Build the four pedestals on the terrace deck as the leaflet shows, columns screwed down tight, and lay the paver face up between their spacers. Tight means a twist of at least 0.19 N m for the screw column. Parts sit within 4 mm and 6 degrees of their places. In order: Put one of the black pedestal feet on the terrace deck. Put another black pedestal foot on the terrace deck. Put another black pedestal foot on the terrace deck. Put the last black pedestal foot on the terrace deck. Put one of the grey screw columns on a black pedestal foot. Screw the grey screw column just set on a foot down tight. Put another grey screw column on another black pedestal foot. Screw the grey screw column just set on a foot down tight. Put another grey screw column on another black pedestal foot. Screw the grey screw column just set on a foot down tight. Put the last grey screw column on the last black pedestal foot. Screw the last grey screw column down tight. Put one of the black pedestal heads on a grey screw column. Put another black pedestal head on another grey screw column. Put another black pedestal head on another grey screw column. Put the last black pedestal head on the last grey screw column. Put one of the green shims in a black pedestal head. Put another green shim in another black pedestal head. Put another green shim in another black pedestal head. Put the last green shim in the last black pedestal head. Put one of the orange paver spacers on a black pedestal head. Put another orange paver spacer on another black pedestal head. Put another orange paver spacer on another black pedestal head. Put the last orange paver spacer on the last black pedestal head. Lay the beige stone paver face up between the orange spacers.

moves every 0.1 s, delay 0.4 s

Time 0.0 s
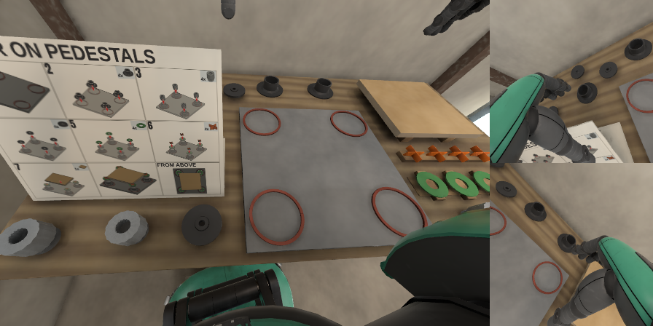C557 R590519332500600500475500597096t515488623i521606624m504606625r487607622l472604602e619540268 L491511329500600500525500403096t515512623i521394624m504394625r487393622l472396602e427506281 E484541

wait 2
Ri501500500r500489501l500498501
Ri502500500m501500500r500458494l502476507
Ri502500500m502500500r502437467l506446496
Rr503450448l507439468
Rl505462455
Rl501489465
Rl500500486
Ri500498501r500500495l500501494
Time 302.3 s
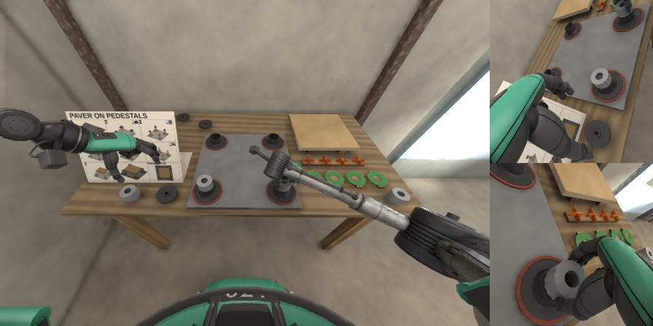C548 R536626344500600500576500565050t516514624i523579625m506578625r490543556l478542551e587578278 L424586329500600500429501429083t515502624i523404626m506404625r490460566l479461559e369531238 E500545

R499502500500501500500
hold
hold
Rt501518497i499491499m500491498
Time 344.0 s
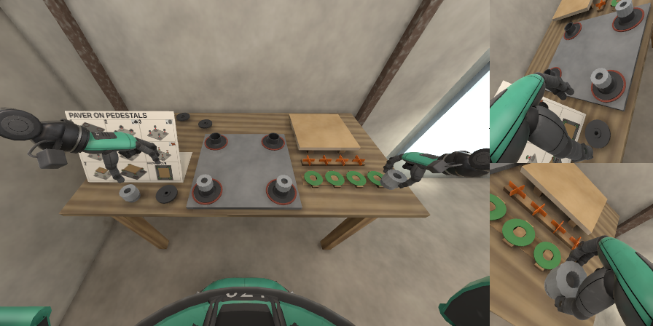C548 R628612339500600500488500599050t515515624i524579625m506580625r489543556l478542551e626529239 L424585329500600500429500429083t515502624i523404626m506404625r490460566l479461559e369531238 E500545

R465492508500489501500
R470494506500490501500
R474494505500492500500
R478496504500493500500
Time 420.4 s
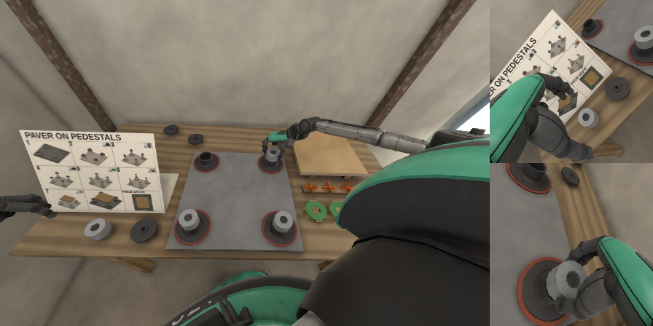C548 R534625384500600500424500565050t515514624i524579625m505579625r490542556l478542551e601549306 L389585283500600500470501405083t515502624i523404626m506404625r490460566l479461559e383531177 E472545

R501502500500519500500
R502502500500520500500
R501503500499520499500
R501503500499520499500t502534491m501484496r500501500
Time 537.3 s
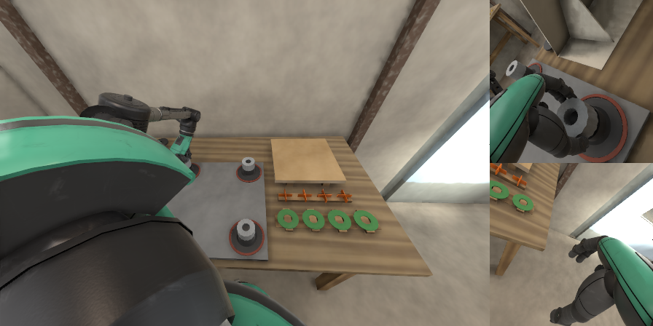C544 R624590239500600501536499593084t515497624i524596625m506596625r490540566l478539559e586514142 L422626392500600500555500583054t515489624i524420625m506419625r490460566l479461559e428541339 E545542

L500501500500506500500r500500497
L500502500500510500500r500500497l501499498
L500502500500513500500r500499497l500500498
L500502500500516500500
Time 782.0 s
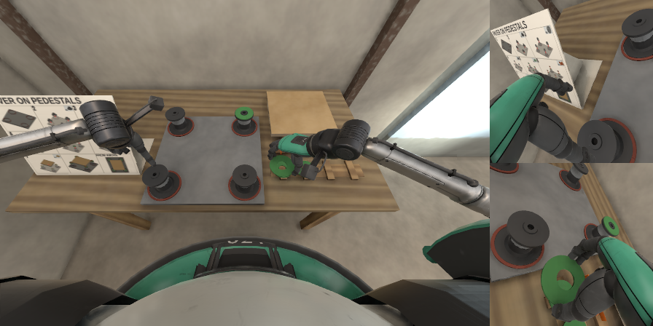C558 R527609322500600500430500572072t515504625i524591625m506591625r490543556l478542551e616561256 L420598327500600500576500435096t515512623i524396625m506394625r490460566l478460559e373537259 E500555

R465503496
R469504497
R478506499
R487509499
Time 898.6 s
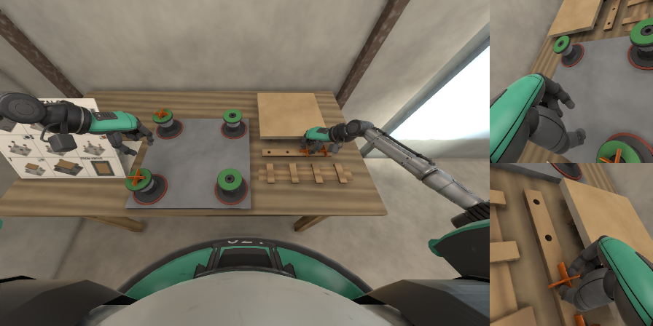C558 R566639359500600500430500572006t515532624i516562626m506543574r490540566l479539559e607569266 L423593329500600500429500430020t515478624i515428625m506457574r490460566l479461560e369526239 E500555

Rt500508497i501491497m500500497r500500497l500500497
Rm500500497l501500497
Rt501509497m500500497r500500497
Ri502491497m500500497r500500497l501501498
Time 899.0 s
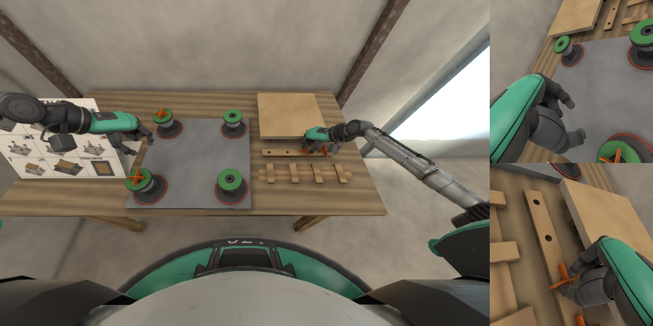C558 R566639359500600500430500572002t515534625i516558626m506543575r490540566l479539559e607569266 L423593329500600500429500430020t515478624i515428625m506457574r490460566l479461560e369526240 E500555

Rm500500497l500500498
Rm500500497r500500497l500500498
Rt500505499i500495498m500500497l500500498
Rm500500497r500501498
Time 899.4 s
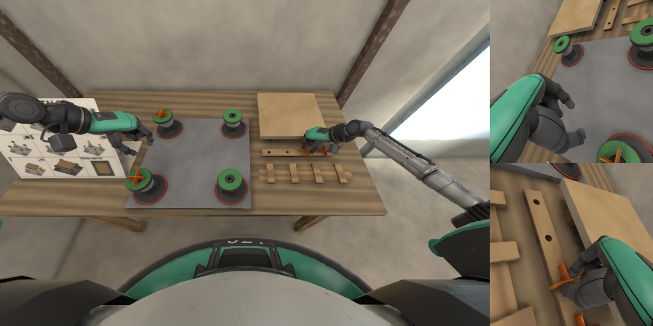C558 R566639359500600500430500572000t515535624i516557626m506544571r490540563l479539557e607569266 L423593329500600500429500430020t515478624i515428625m506457574r490460566l479461560e369526239 E500555

Rl500501499
Rr500502500l500501500
hold
R500499500
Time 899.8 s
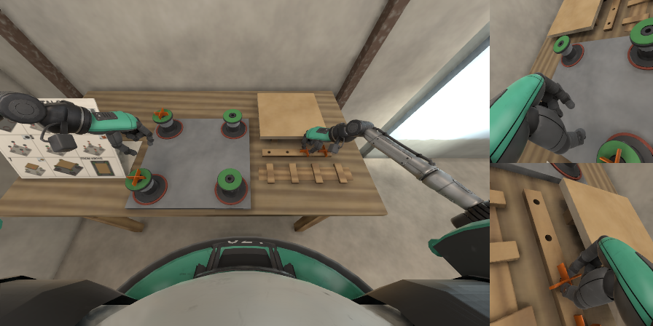C558 R566639359500600500430500572000t515535624i516557626m506544567r490540560l479540554e607569266 L423593329500600500429500430020t515478624i515428625m506457574r490460566l479461560e369526239 E500555

R500498500m500500501
R500496500
R500494500
R500494500
R500494500
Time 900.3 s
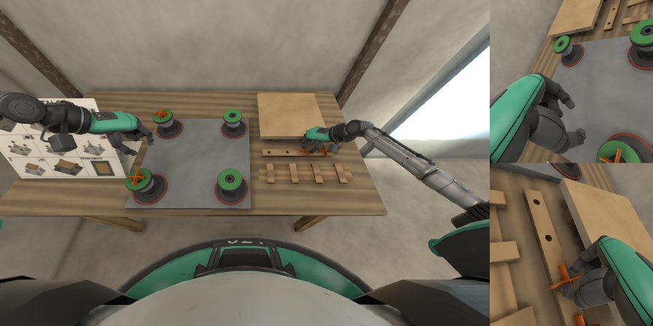C558 R566639358500600500430500572001t515535624i516558625m506544566r490542559l479541553e607569266 L423593329500600500429500430020t515478624i515428625m506457574r490460566l479461560e369526239 E500555

R500495500
hold
hold
hold
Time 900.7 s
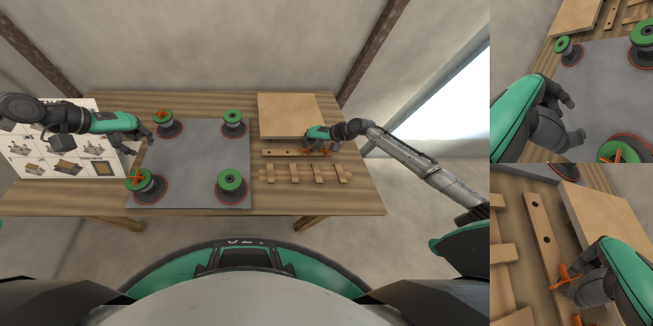C558 R566637359500600500430500572001t515535624i516558625m506544567r490542559l479541553e607568265 L423593329500600500429500430020t515478624i515428625m506457574r490460566l479461560e369526240 E500555

R500497500
R500493500
R500487500
R500481499
R500474500
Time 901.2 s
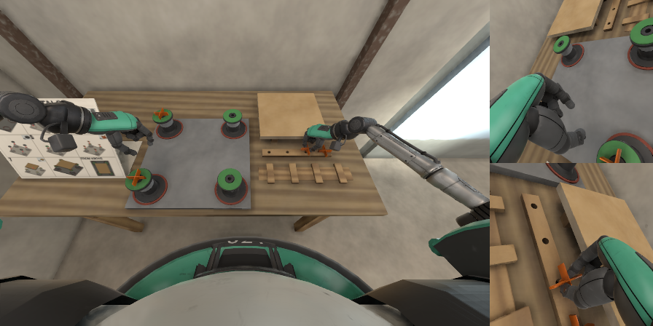C558 R566636359500600500430500572001t515535624i516558625m506544567r490542559l479541553e608568265 L423593329500600500429500430020t515478624i515428625m506457574r490460566l479461560e369526239 E500555

R500469500
R500464500
R499463500
R493469503
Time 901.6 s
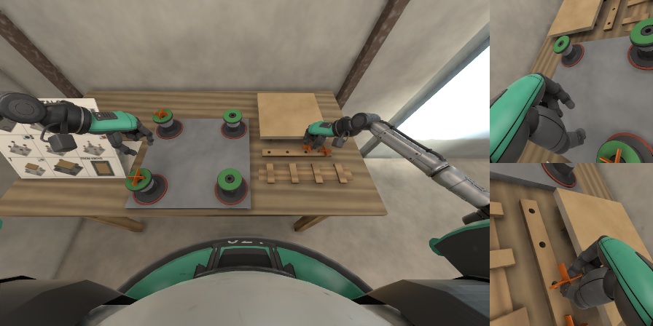C558 R566631358500600500430500572001t515535624i516558625m506544567r490542559l479541553e609566265 L423593329500600500429500430020t515478624i515428625m506457574r490460566l479461560e369526239 E500555

R485476506
R476484510
R470491512
R466496513
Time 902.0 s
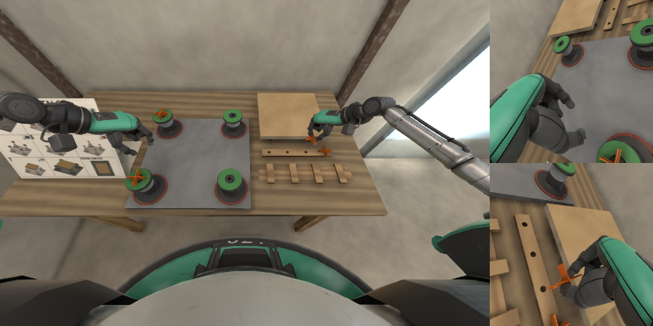C558 R566616359500600500430500572001t515535624i516558625m506544567r490542559l479541553e613561265 L423593329500600500429500430020t515478624i515428625m506457574r490460566l479461560e369526240 E500555

R464497514
R463498514
R462498515
R461498515e477502523
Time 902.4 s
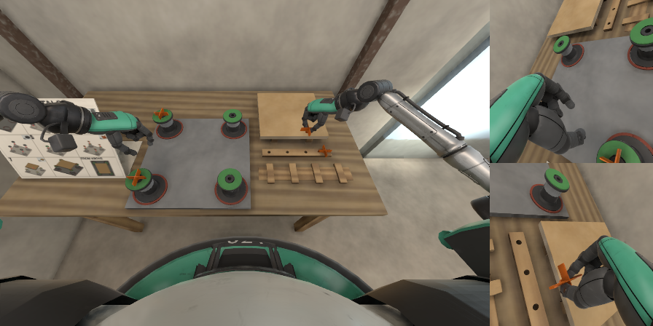C558 R556609362500600500430500572001t515535624i516558625m506544567r490542559l479541553e609562270 L423593329499600500429500430020t515478624i515428625m506457574r490460566l479461560e369526240 E500555

R462497515t501507498i501494498
R463497515t501508498i501492498m500500499r500500499
R463497514t501509497m500501498r500500498l500500499
R463497514t501510497i502490497l500501498
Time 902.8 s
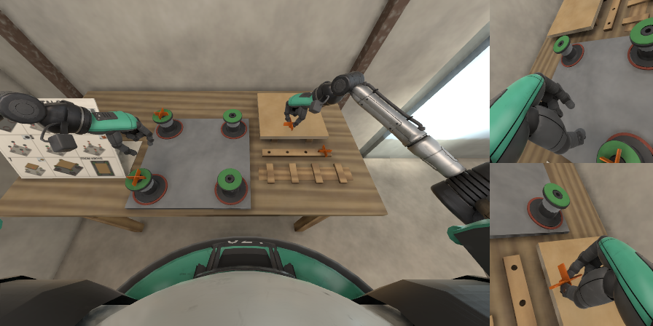C558 R541608369500600499430500571001t515535624i516558625m506544567r490542559l479541553e599565280 L423593329499600500429500430020t515478624i515428625m506457574r490460566l479461560e369526240 E500555

R462497515t501511497i502489496m500501498r499501498
R463497515i502488496m500500498
R464498515
R464498515t501511496
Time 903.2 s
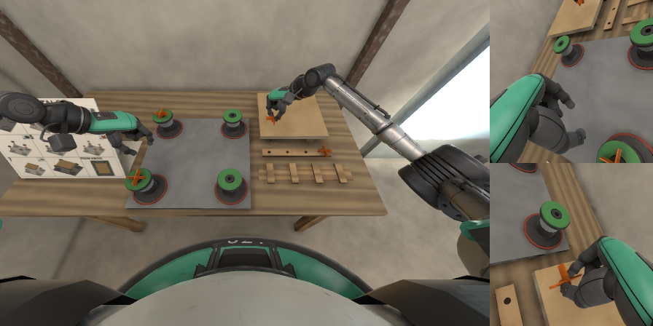C558 R525607375500600499430500571000t515536624i516558626m506544566r490542558l479541553e588566289 L423593329499600500429500430020t515478624i515428625m506457574r490460566l479461560e369526239 E500555

R463498515
R462498515
R463499515
R469502513
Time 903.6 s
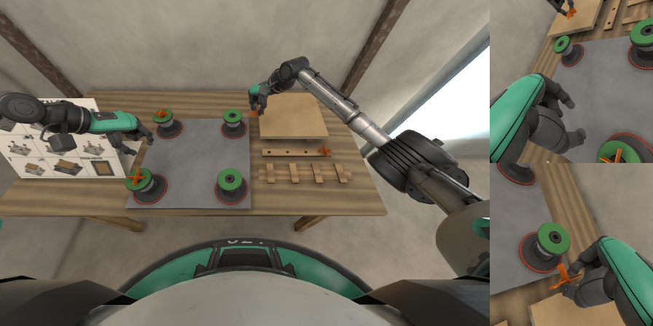C558 R509606382500600499430500571000t515536624i516557626m506545563r490543557l478542551e575564297 L423593329499600500429500430020t515478624i515428625m506457574r490460566l479461560e369526239 E500555

R477506510501500500500
R487512505
R496515502
R500513500t501509497i501491496r500500499l500500499
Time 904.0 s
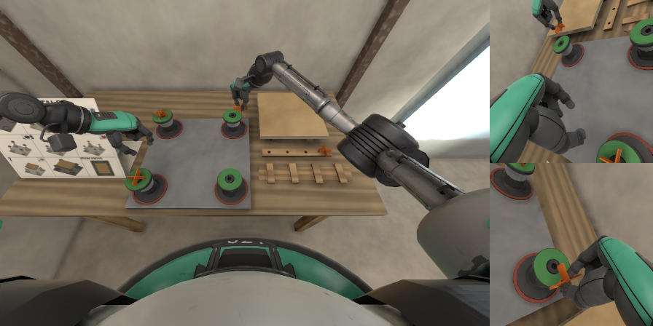C558 R493606388500600499430500571000t515536624i516557626m506545563r489543557l478542551e558560303 L423593329499600500429500430020t515478624i515428625m506457574r490460566l479461560e369526239 E500555

R501508500t501505499i501494498
R500504500t501505499i501496499m500500501r500500501l500499501
Rm500499502l501499502
Rm500499503r500499502
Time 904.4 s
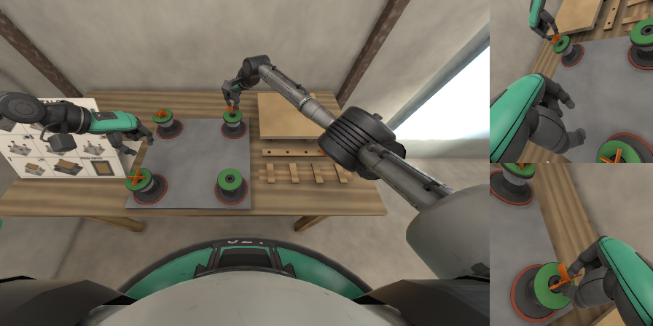C558 R486610391500600500430500571000t515536624i516557626m506545563r489543557l478542551e549558304 L423593329500600500429500430020t515478624i515428625m506457574r490460566l479461560e369526239 E500555

R501500499r500499502l501500502
hold
hold
R500500500
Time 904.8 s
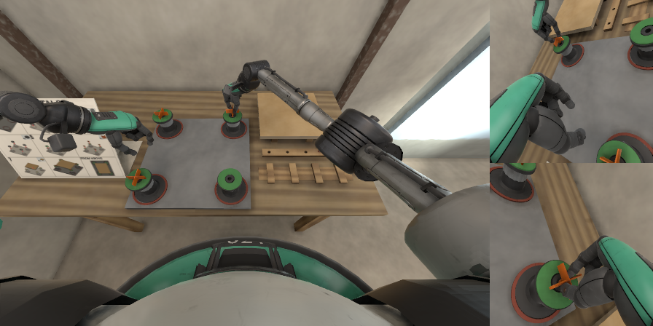C558 R486613391500600500430500571001t515536624i516558626m507545564r490543557l478541552e548558304 L423593329500600500429500430020t515478624i515428625m506457574r490460566l479461560e369526239 E500555

R499500500501501500500
R499501500502502501500
R499502500503502501500
R500501500503502501500
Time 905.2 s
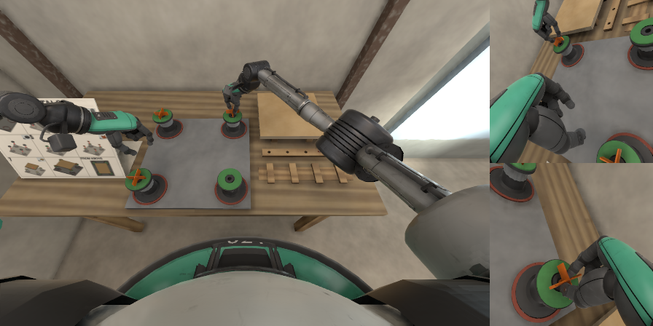C558 R487613391500600500430500571000t515536624i516558626m507544566r490542559l479541554e548559304 L423593329500600500429500430020t515478624i515428625m506457574r490460566l479461560e369526239 E500555

R500500500
hold
hold
hold
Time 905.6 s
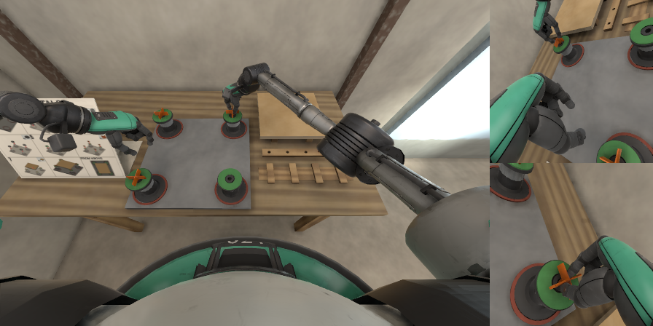C558 R486614391499600503432497573000t515536624i516558626m507544566r490542559l479541554e549560303 L423593329500600500429500430020t515478624i515428625m506457574r490460566l479461560e369526239 E500555

R499500499
R499501499501500501500
R499502499
R500503499
R500503500
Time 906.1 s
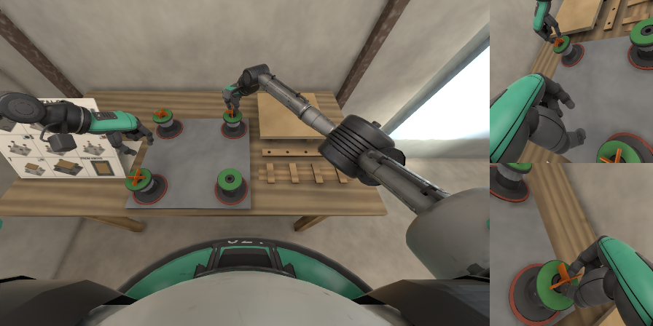C558 R486614391499600504432496573000t515536624i516558626m507544566r490542559l479541554e550561303 L423593329500600500429500430020t515478624i515428625m506457574r490460566l479461560e369526239 E500555

R500504500
R501503501
R501502501
R501502500
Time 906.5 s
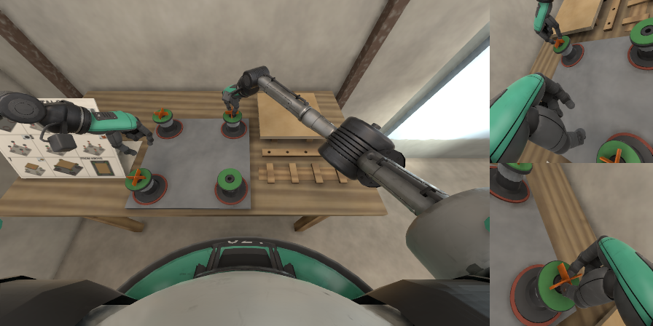C558 R486615391498600505432495573000t515536624i516558626m507544566r490542559l479541554e551562302 L423593329500600500429500430020t515478624i515428625m506457574r490460566l479461560e369526239 E500555

R502502500
hold
R502502500t501504499i500494498m500500501
Rt501505498i501492497
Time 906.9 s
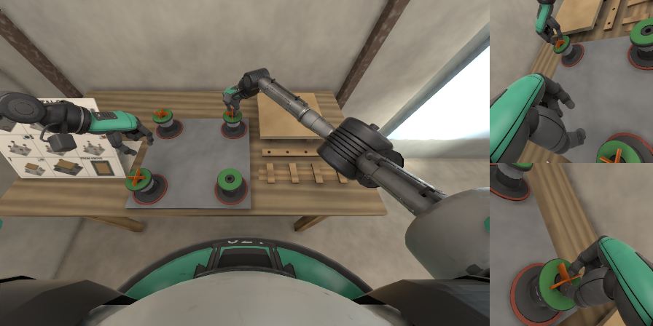C558 R486616391498600505432495573000t515536624i516558626m507544566r490542559l479541554e550562302 L423593329500600500429500430020t515478624i515428625m506457574r490460566l479461560e369526239 E500555

Rt501504499i501493498
Rt501506498i501492497m500500499l500500499
Rt501507498i501491497m500501498r500501499
Rt501508498i501490497r500501498l500500498
Rt501509497i502489496m500501498r500501498
Rt501507498i501491497
R501501501t500502499i500497499m500499500r500500501l500500501
Rt500499500i500501500m500499501
R501500500t500499500i500502500
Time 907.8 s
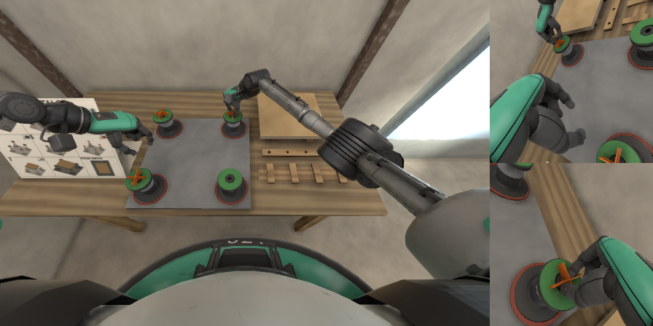C558 R486616391498600505432495573000t515536624i516558626m507545565r490542558l479541552e550562302 L423593329500600500429500430020t515478624i515428625m506457574r490460566l479461560e369526240 E500555

Rt500498500i500502500
Rt500497500i500502500
R500499500t500493500i499506500m500500502r500499501l500500501
Rt500488500i499513499m500500505r500498503
Rt500487501i499512500r500498504l500499502
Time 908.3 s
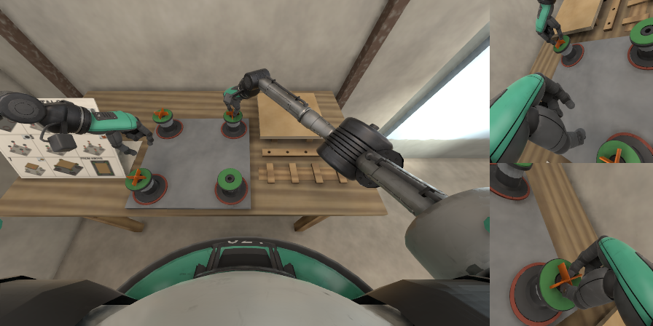C558 R486616392498600505432495573001t515535624i516559626m507544565r490543558l479541553e550562302 L423593329500600500429500430020t515478624i515428625m506457574r490460566l479461560e369526240 E500555

Rt500490500i500506500m500500505r500498504l501498503
Rt500493500m500499504r500500504l500498505
Ri500499500r500500503l500499504
Rt500500501
